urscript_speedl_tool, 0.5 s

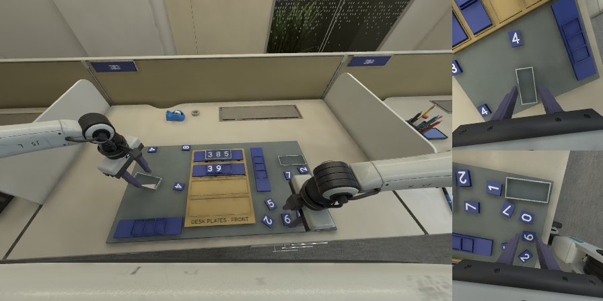R 210 525 135, 0 100 0, 7 0 -100, 44. L -320 520 274, 0 100 0, -25 0 -97, 55. Base. Head 0 52. Camera 573, 0 79 61, 100 0 0

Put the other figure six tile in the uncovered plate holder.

speedl(in_tool([-0.001, 0.005, 0.035, 0.00, 0.00, 0.00]), a=5) # right
rq_move(167) # right
speedl(in_tool([0.000, 0.000, 0.000, 0.00, 0.00, 0.00]), a=5) # left
rq_move(146) # left
set_base([0.000, 0.000, 0.000])
set_head([0.00, 0.00])
